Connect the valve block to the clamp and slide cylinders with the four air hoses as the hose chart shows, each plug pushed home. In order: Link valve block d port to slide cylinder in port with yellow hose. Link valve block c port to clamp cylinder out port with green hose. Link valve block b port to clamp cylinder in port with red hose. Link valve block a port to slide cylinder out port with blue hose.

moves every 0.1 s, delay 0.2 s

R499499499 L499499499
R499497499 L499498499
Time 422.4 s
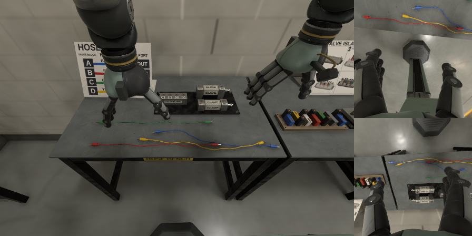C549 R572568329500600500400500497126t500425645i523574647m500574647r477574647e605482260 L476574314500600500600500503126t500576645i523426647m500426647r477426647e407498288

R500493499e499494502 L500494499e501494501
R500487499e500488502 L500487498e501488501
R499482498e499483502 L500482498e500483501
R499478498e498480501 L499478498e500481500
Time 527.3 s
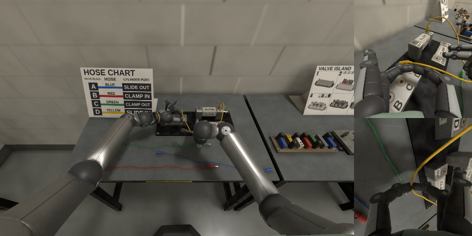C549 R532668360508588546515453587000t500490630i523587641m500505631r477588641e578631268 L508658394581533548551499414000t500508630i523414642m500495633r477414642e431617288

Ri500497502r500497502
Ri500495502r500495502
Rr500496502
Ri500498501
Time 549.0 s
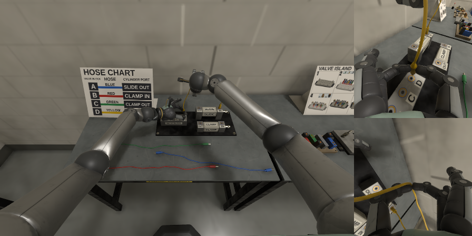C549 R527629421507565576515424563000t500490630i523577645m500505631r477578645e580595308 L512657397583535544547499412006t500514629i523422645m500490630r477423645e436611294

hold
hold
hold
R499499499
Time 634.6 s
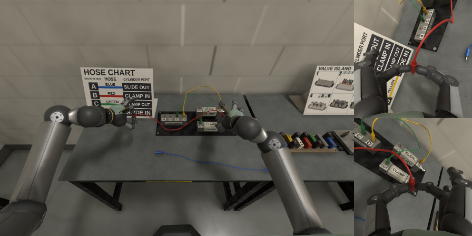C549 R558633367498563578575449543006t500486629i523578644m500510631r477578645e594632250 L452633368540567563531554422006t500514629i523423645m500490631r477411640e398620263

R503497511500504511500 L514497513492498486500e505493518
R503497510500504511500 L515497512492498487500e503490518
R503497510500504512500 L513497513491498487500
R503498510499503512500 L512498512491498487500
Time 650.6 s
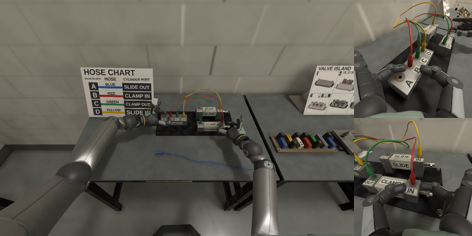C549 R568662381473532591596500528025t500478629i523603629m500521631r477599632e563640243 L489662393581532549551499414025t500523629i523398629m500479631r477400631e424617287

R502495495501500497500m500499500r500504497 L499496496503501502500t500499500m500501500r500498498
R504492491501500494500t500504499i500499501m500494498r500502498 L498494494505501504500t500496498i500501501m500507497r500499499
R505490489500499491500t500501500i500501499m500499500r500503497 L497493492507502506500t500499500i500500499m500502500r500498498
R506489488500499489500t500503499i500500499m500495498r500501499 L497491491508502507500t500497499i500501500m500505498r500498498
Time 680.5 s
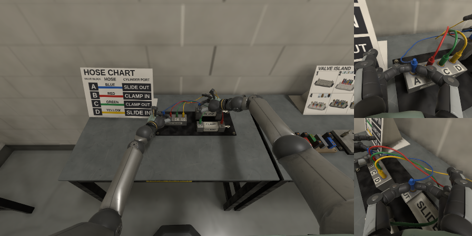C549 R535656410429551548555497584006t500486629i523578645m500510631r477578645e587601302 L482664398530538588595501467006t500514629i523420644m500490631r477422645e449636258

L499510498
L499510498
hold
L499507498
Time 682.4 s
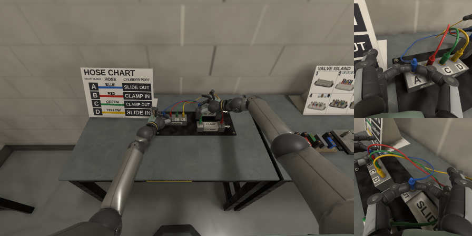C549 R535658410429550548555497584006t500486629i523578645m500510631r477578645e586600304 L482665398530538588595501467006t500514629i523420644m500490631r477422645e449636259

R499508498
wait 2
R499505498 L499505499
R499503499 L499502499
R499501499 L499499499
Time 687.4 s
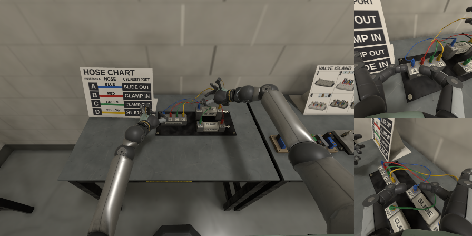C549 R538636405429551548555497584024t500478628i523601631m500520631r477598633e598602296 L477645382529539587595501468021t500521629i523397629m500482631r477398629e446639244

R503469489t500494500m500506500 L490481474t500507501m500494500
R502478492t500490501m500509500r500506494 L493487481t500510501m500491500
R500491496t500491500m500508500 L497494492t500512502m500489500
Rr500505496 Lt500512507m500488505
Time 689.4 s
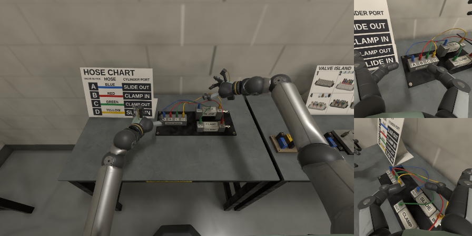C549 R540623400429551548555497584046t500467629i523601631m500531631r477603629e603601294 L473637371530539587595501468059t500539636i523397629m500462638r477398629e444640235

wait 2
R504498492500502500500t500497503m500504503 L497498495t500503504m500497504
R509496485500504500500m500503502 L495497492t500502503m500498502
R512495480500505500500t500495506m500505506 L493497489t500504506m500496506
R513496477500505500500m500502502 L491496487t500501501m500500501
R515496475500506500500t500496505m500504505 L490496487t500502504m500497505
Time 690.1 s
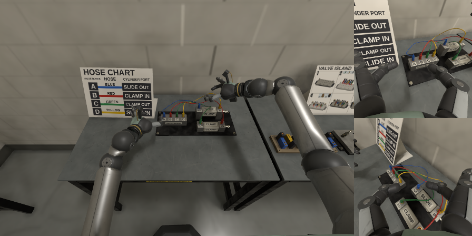C549 R543622396431551551558497581051t500465632i523601631m500534633r477603629e605603290 L472636369530539587595501467063t500541639i523397629m500460640r477398629e443640233

R516496473500507500500t500498503m500500501 L489496488t500500501m500500501e490500493
R518496472500507500500t500497504m500503505 L488496487t500503504m500496504
R518496471500507500500t500499502m500500501 L489495486t500500501m500500501
R518495470500507500500t500498503m500504505 L490495484t500504502m500497502
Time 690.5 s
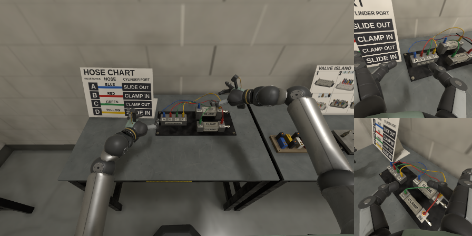C549 R550621385436551557566497575059t500460638i523601630m500537637r477603629e613607278 L467635364530539587595501468069t500544643i523397629m500457644r477398629e440640229

R518495470500507501500t500499500m500501501 L489495484t500501501m500499501
R518495471500507500500t500497503m500504505e517499465 L489495484t500505501m500496501
R517496472500507500500t500499500m500500501 L490495485t500500501m500500501
R516496473500507500500t500497504m500504505 L490495486t500503500m500497500
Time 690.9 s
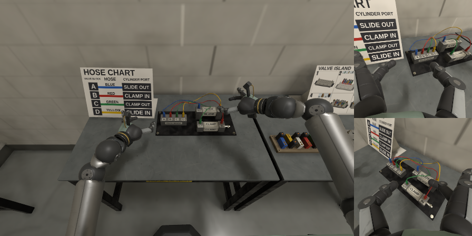C549 R559619373443551564574498567064t500458641i523601630m500540641r477603629e621609263 L463633358530539587595501468075t500547645i523397629m500454647r477398629e437640224

R514496477500506500500t500500501m500500501 L490496488m500498500
R511496481500504500500t500497503m500504503 L492496490t500505500m500495500
R509497484500504500500t500494502m500506502 L494497492t500508500m500492500
R505498491t500491502m500509502 L496499495t500510500m500490500
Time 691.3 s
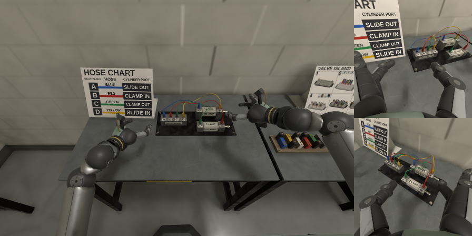C549 R566617363450551570580498559070t500455643i523601630m500543645r477603629e626608250 L459631352530539587595501468080t500550645i523397629m500452647r477398629e433639220

Rt500489501m500510501 L498499498t500512500m500489500
R499499499t500489500m500511500 Lt500512500m500488500
Rt500487500m500512500 Lt500514500m500488500
Rt500488500m500512500 Lt500513499m500488499
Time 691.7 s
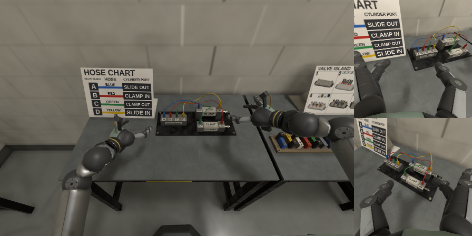C549 R568617360452551571582498557089t500446645i523601630m500553647r477603629e628608244 L458631351530539587595501468102t500560645i523397629m500441647r477398629e432639218

Rt500489500m500512499 Lt500507500m500492499
Rt500489500m500511499 Lt500506500
Rt500494501 Lm500498500
Rt500494500
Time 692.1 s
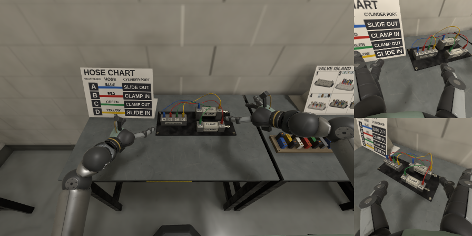C549 R568617360452551571582498557117t500433645i523602630m500568647r477603629e628608244 L458631351530539587595501467126t500573645i523397629m500427646r477398629e432639218

Rt500496499
Rt500497499
hold
hold
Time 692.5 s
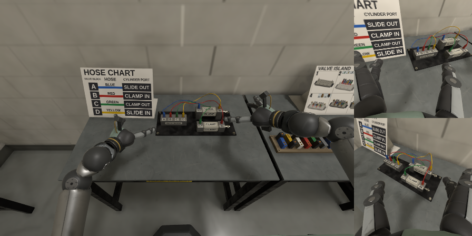C549 R568617360452551571582498557126t500426645i523602630m500574646r477603629e628608244 L458631351530539587595501468126t500576645i523397629m500426646r477398629e432639218

hold
hold
hold
hold
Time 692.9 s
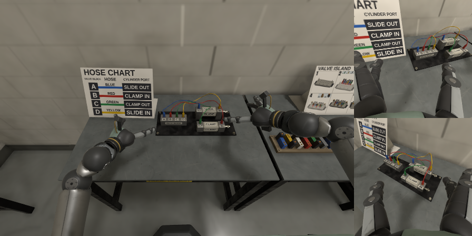C549 R568617360452551571582498557126t500424645i523602630m500574646r477603629e628608244 L458631351530539587595501468126t500576645i523397629m500426646r477398629e432639218

hold
hold
hold
hold
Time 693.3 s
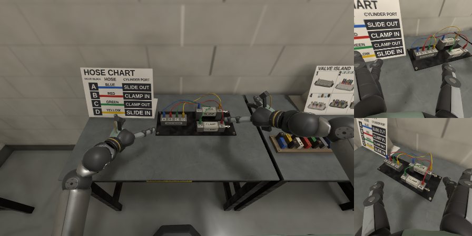C549 R568617360452551571582498557126t500424645i523602630m500574646r477603629e628608244 L458631351530539587595501468126t500576645i523397629m500426646r477398629e432639218

done
